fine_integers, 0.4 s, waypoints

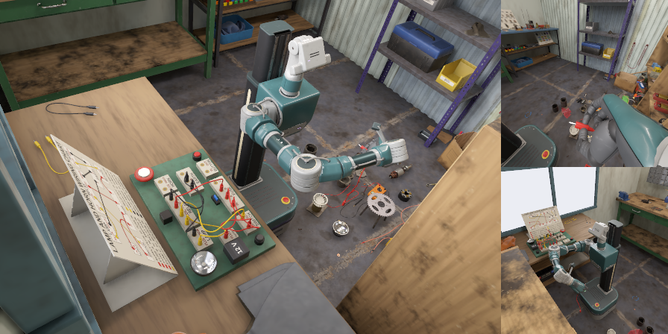R 361 169 818, -51 -13 -85, -24 97 -1, 0, tips 18 35 106, 20 56 108, 7 45 63, -10 43 56, -22 42 50. Base. Camera 867 -892 1791, -49 46 -74, 56 81 14
36087,16874,81781,3152,-25679,990,46,1771,3479,10609,1989,5570,10796,651,4481,6302,-1049,4305,5616,-2191,4204,5049,0,0,0

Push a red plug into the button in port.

36057,16817,88421,3157,-25676,990,0,1841,4225,10250,1964,4889,10431,651,4438,6306,-1071,4331,5610,-2153,4205,5040,-10,-6,-1
